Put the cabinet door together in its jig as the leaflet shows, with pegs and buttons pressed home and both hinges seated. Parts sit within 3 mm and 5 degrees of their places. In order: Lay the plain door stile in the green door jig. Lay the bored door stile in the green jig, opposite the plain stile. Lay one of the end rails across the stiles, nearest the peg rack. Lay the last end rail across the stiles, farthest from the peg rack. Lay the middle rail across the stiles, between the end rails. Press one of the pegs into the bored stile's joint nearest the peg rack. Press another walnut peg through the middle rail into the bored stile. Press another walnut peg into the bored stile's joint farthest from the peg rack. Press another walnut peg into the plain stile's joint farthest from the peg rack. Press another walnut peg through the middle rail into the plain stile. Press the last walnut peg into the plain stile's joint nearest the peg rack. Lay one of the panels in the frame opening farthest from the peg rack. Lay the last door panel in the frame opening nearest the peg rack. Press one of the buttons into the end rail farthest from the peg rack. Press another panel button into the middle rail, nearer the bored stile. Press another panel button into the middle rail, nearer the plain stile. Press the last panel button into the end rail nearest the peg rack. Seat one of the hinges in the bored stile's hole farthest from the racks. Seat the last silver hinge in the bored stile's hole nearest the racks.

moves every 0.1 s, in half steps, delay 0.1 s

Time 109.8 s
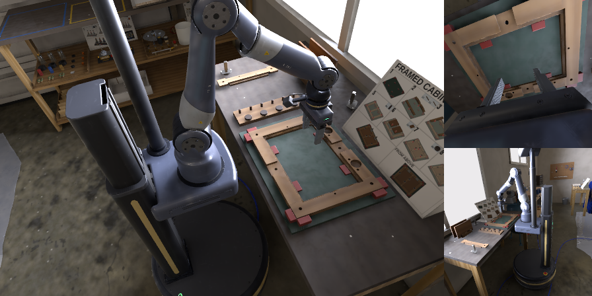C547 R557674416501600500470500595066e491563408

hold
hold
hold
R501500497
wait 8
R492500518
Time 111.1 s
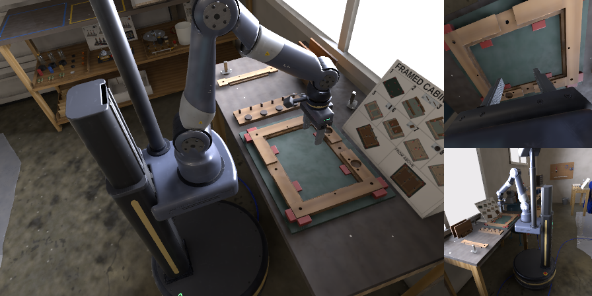C547 R557675416501600500470500595066e491563408

R483502544
R475504567
R470506581
R470508586
R472508589
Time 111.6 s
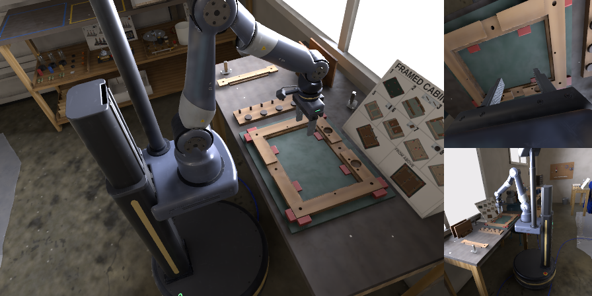C547 R551676434501600500470500595066e490563413

R471506592
R472504589
R470506590
R470506590
R471506592
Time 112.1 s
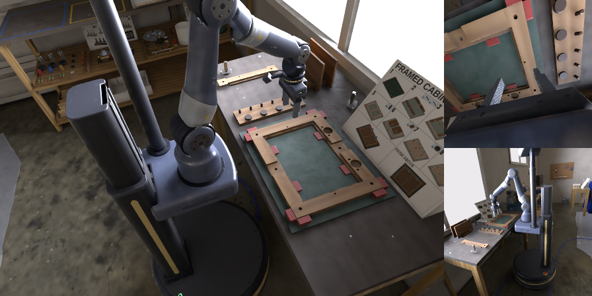C547 R543678459501600500470501595066e490564423

R471506587
R469506588
R468504589503502501500
R468504589
R468504589
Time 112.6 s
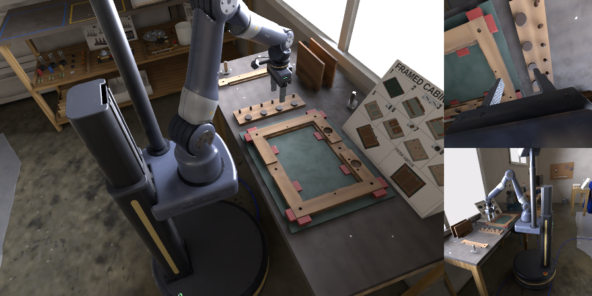C547 R536679481501600500471500596066e491568434

R470506590
R470506590
R470506590
R471506587
R471508587
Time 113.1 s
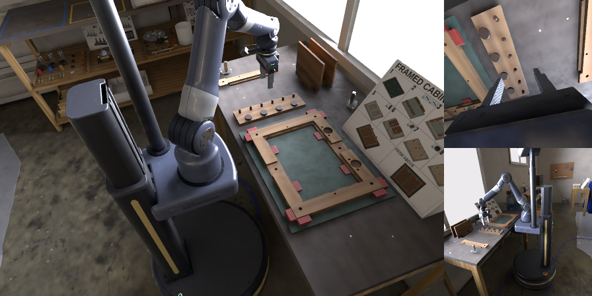C547 R528681506501600500471500596066e491574449

R471510587
R472514585
R472518585
R471522583
R469524584
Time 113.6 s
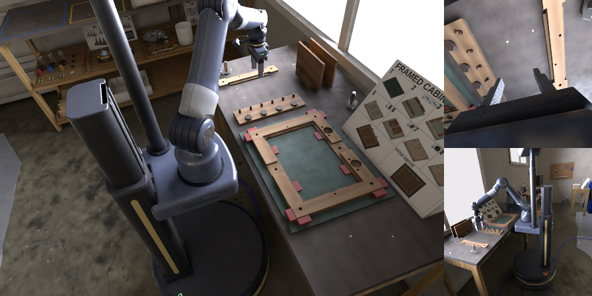C547 R520686532500600500471500596066e490586464

R467524585
R470528581
R477542566
R485556550
R490554531
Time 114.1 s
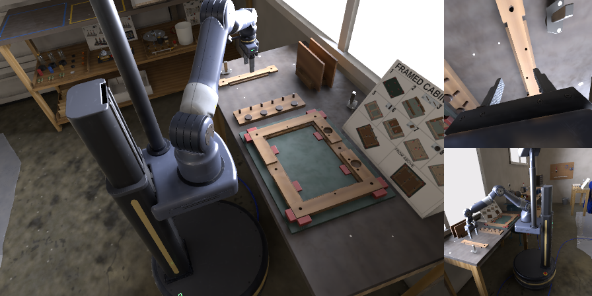C547 R513695551500600500471500596066e489603479

R494542515
R497522504
R498506501
hold
hold
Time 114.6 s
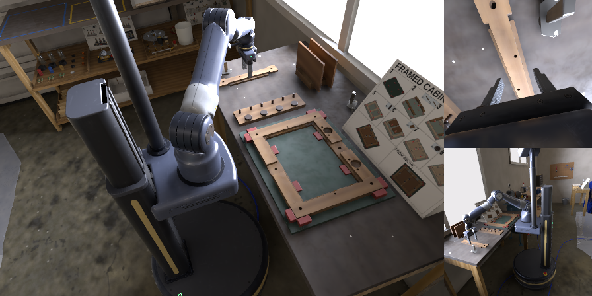C547 R512703555500600501471500596066e489607482

hold
hold
hold
R501496497
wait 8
R498502497
R500508496
R501512497
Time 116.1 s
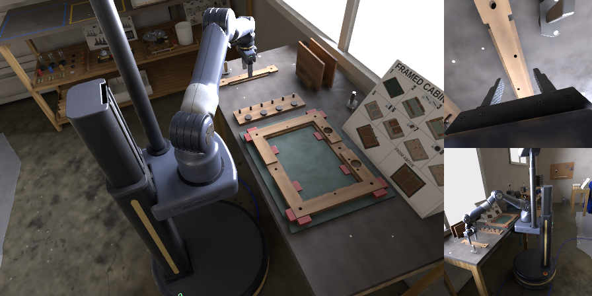C547 R512704554500600501471499596066e489607482

R503516496
R501516497
R500516496
R500516496498500501500
R500514496
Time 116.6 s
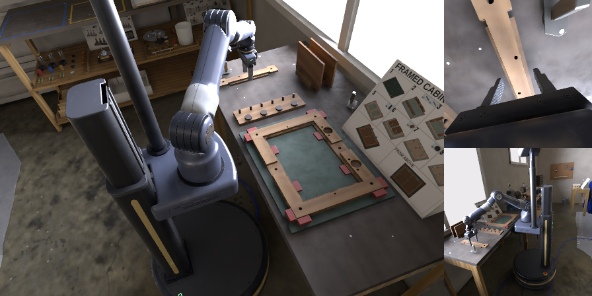C547 R512708554500600500471500596066e489610483

R499510498
R499506498
R499504498
hold
hold
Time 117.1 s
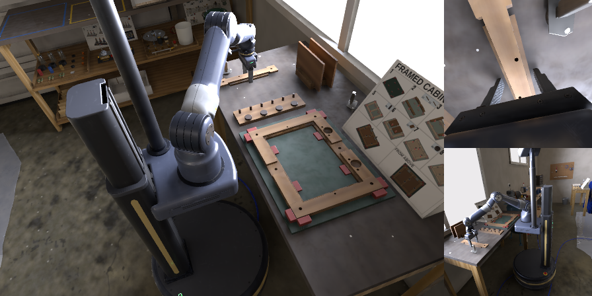C547 R512711554500600500471500596065e490611483

R499498498500498500460
R499498498500498500460
R499498498500500500460
R501498497500500500460
R501498497500500500490
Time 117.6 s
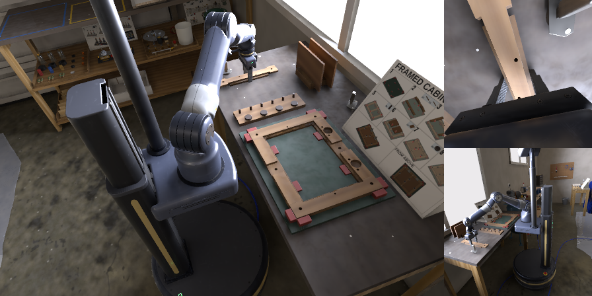C547 R513710554500600500470500595049e490611483

R499498498500500500490
R499498498500500500490
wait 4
R501476497
R501452497
R500426496
R500414488
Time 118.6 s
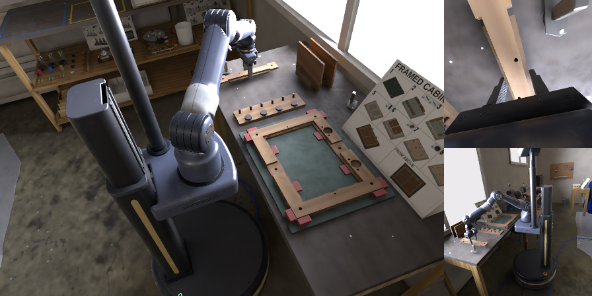C547 R513702554500600500470500595049e489606481

R509426463
R518452435497500499500
R526476419
R529490413496500500500
R533498408
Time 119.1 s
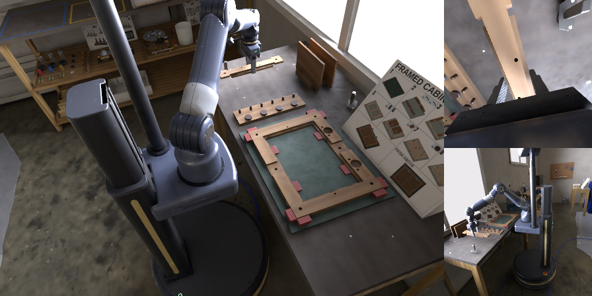C547 R518691537500600498470502595049e490591469

R532500406496500500500
R529500405
R528500406496500500500
R526500407
R526500407496500500500
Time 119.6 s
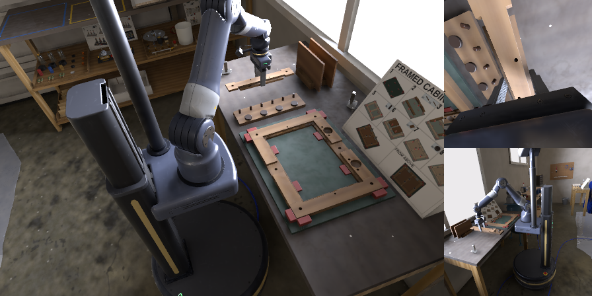C547 R526691512500600495470504595049e493580457

R526498412
R529496413496500500500
R531496412
R531498409496500500500
R530498410
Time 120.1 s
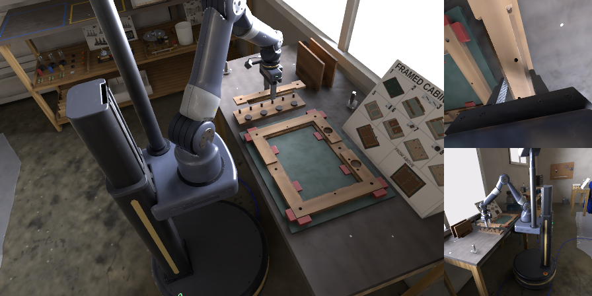C547 R534691488499600492470507595049e496574445

R529498408497500499500
R528500406497500499500
R527500409496500500500
R531498409495500498500
R532496411495500498500
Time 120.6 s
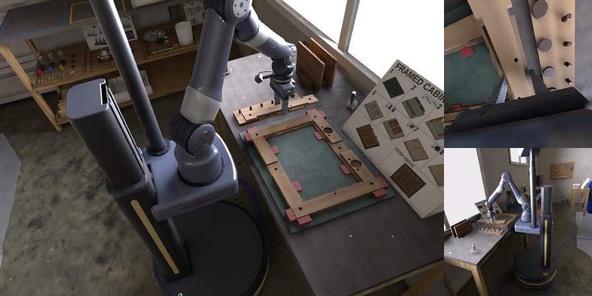C547 R542692461500599489470510595049e498570434

R531498412
R531500412496500500500
R531500412
R531500412496498500500
R529506413
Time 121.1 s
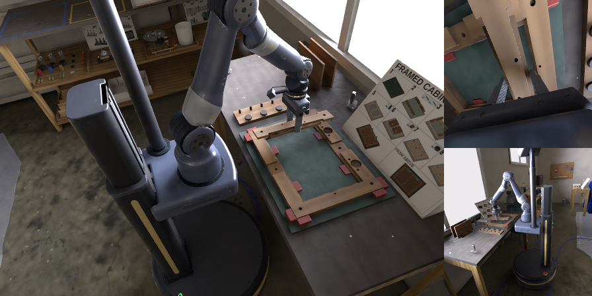C547 R550692440499599486469513594049e502569424

R528514411497500499500
R527524414
R526532419
R520530441
R514522460
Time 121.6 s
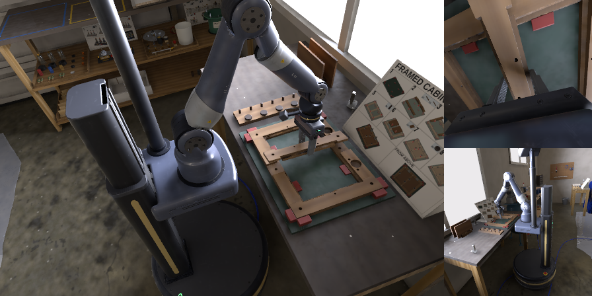C547 R557699417499599485469514594049e510572416

R510510481
R503502494
hold
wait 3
R498500501
hold
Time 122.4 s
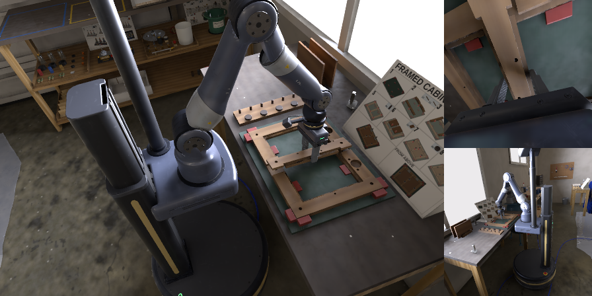C547 R558700416499599485469514594049e512573415

hold
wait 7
R500500500
R498504501
R498506501
R497506499
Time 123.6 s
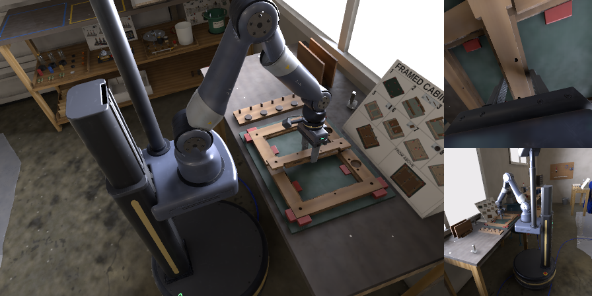C547 R558701416499599485469514594049e512573415

R497506499
R497506499
R500506500497500499500
hold
R500500500500500500500
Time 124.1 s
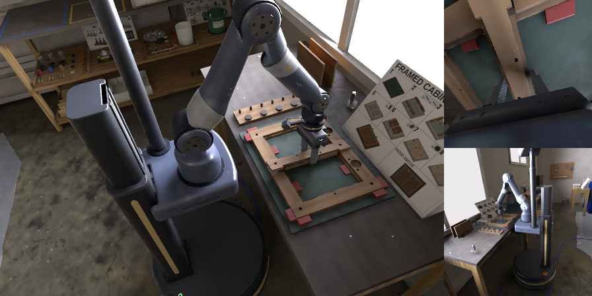C547 R558703416500599484469515594049e514574416

hold
hold
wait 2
R502498499
hold
R502498499
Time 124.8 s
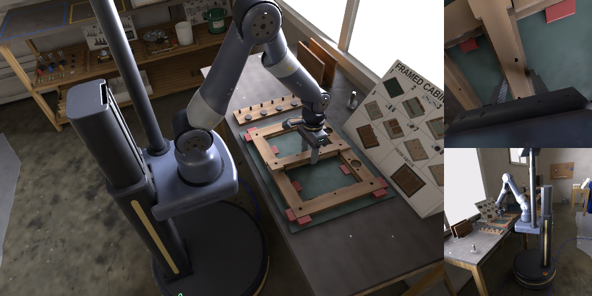C547 R558703416499599484469515594049e514574416

R501498502
R503498501
R503498501
hold
R503498501
hold
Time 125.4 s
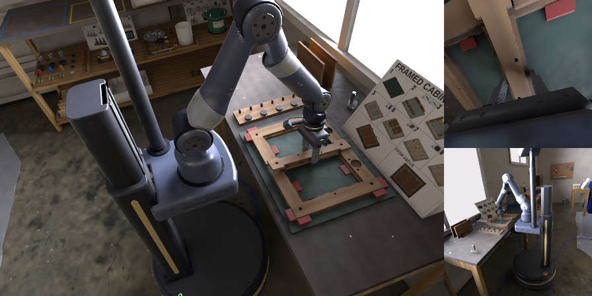C547 R559703417499599484469515594049e514574416

R500498500
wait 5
R500500500
hold
R500502500501500497500
hold
R502500499501500497500
R501500497
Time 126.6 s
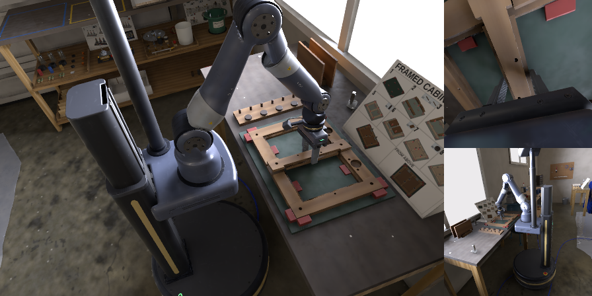C547 R559704417501599485469515594049e514574416

R501502497501500497500
R499502498501500497500
R499500498501500497500
R500500500
R500500500501500497500
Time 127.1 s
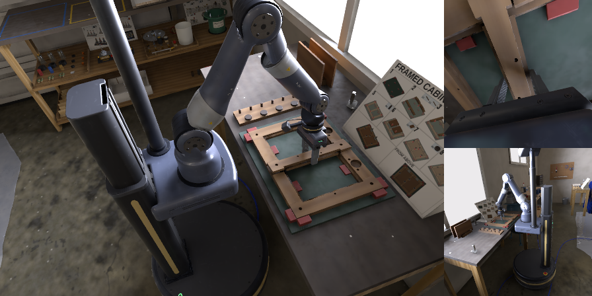C547 R559704416503599485469515594049e514574416

hold
R502502499501500497500
hold
R499502498502500499500
R500500500502500499500
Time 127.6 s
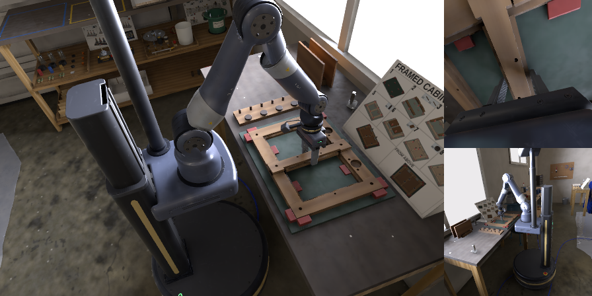C547 R559705416505599486469515594049e514574416

hold
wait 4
R498498501
hold
R497498504
hold
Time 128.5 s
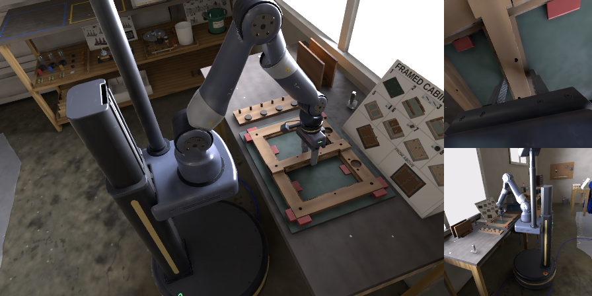C547 R559705417505599486469514594049e514574416

hold
R498498501
R497498504
hold
R499498498
hold
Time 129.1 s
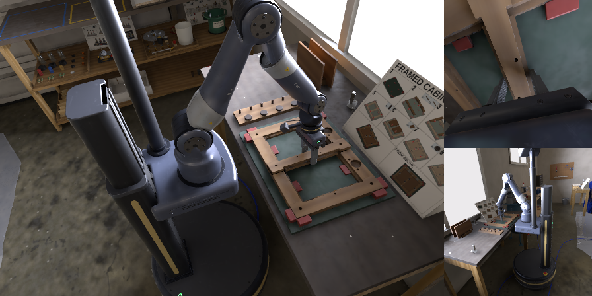C547 R559705417505599486469515594049e514574416

hold
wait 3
R498500501
R498500501503500501500
R498500501505500502500
R498500501506500503500
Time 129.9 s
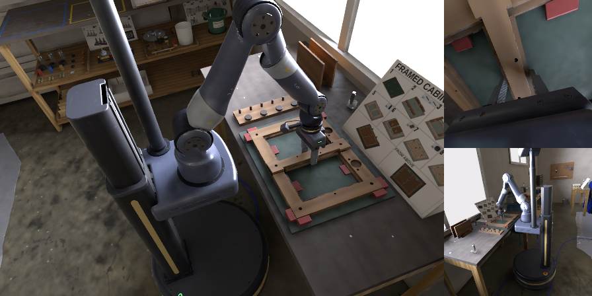C547 R558705417504599489469512594049e514574415

R498500501508500502500
R497500499508500502500
R497500499505500502500
R497500499505500502500
R498500501506500503500
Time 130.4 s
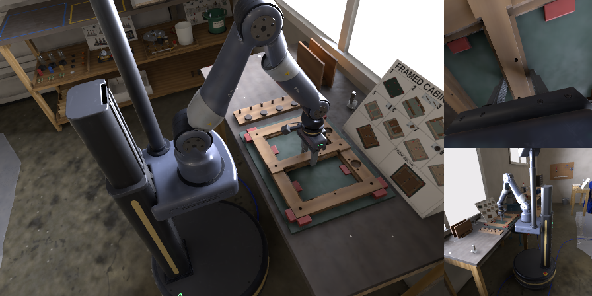C547 R558706417502600495469506595049e514574413

R498500501506500503500
R498500501506500503500
hold
R497502499
R497504499
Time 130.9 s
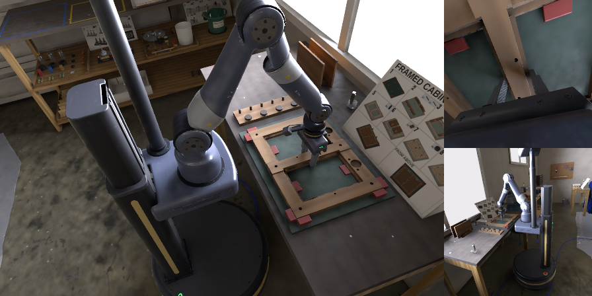C547 R558706417500600499469501595049e515575412

R498504501
R498502501
R498502501
R498504501
R498504501
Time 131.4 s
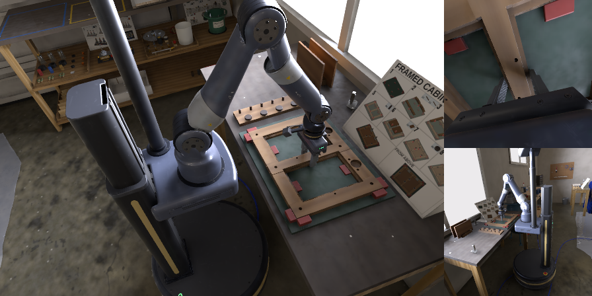C547 R558707417500600499469501595049e516575412

R498504501
R498506501
hold
R500498500
R498498501
hold
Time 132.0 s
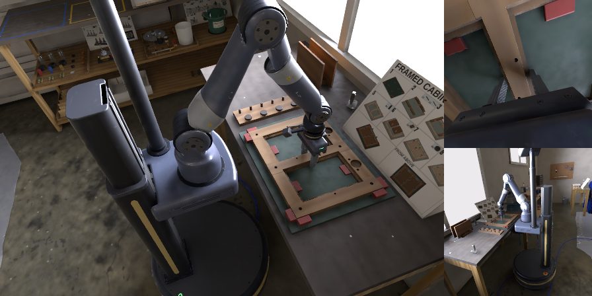C547 R558707417500600499469501595049e516575412

hold
hold
hold
R500498500
hold
hold
hold
R497500499500500500516
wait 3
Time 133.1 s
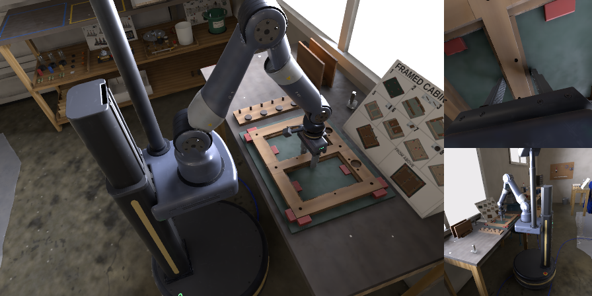C547 R558707417500600499469501595065e516575412

hold
hold
R500478500502500499500
R499456503502500499467
R498436508
R498430522503500501500
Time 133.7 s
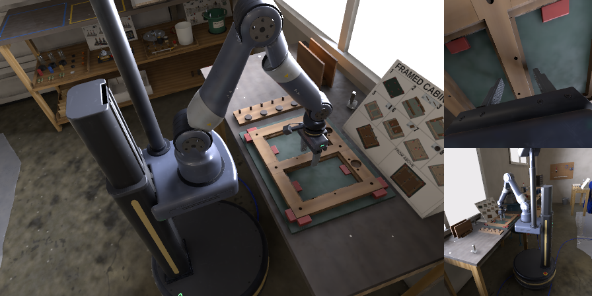C547 R558699418501600499469501595056e510571412

R501446550
R503470574
R504486585
R505492587
R506494588
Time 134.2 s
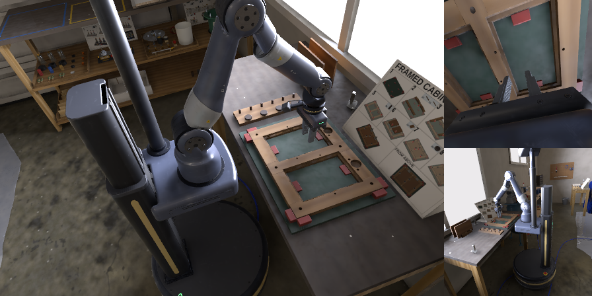C547 R559691435500600500469500595032e505570419

R505496587
R502494586
R501494584
R501496584
R499500588
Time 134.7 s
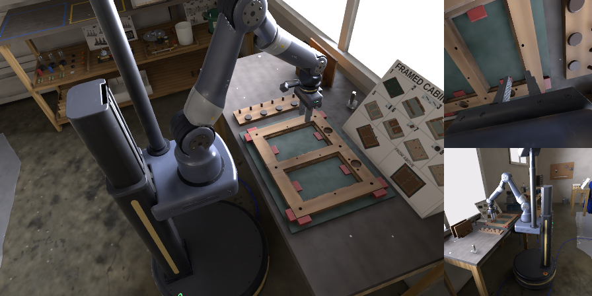C547 R560690459500600500469500595032e507573430

R497506589
R496508587
R497506584
R498504586
R500504585
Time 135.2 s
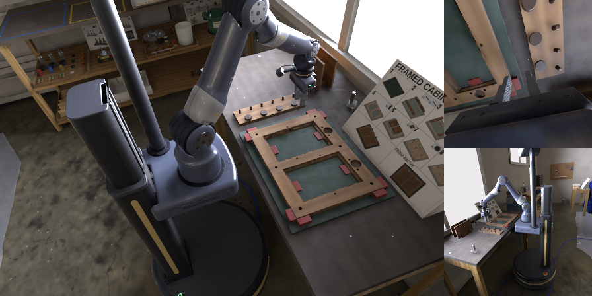C547 R560691483500600500469500595032e509580443

R500506585
R498516579
R498526570
R497532548
R498530522
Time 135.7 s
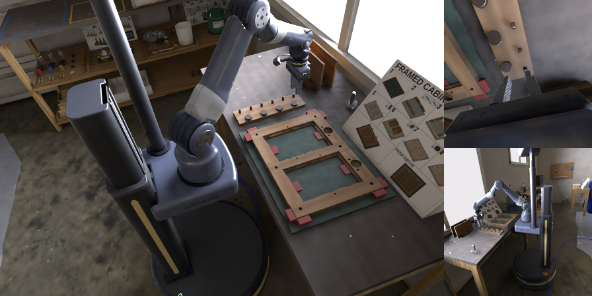C547 R560697505500600500469500595032e512590455

R498518505
hold
hold
hold
hold
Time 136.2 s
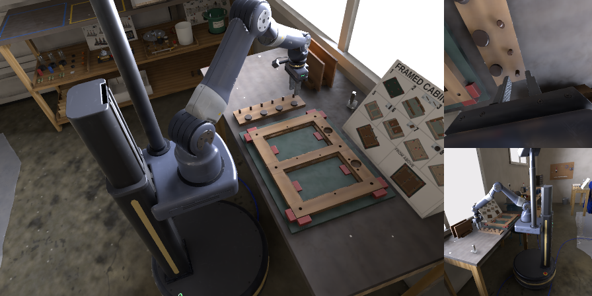C547 R560700506500600500469500595032e512592456

hold
R500498496
R500496496
R500496496
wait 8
R499502498
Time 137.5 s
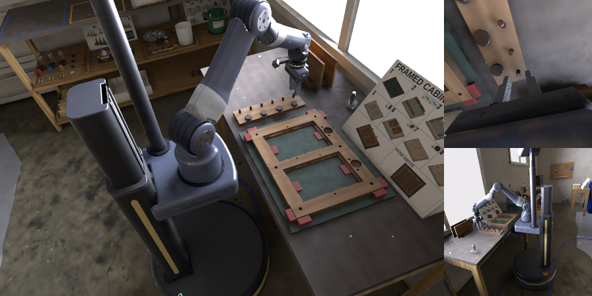C547 R560699506500600500469500595032e512591456

R499506498
R499510498
R499514498
R497514499
R497512499
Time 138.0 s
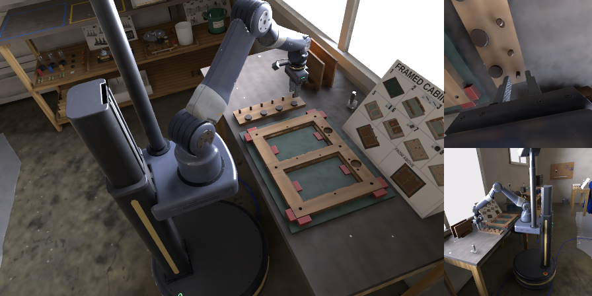C547 R559703506500600500469500595032e513593457

R499510498
R499506498
hold
hold
hold
R500498496500502500468
